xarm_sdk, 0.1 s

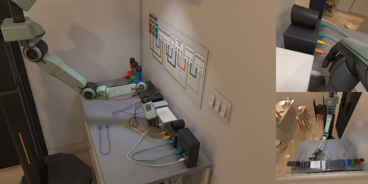R 732 -353 846, 30 -1 -95, -23 -97 -7, 13, tips 21 33 129, 24 79 130, 8 52 89, -13 48 80. Base. Camera 211 -1566 1894, 26 81 -52, 95 -32 -1
arm.set_servo_cartesian([732.2, -352.7, 846.2, -176.1, -16.9, -14.4])
arm.set_gripper_position(95)
arm.move_thumb(21.5, 33.5, 129.2)
arm.move_index(23.6, 78.6, 130.2)
arm.move_middle(8.3, 52.3, 89.0)
arm.move_ring(-13.4, 48.1, 79.6)
base.move(0.0, 0.0, 0.0)

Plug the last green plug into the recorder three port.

arm.set_servo_cartesian([713.4, -340.1, 866.1, -176.1, -17.4, -13.4])
arm.set_gripper_position(90)
arm.move_thumb(22.6, 34.5, 128.2)
arm.move_index(23.6, 78.5, 130.2)
arm.move_middle(8.3, 52.3, 89.1)
arm.move_ring(-13.4, 48.1, 79.7)
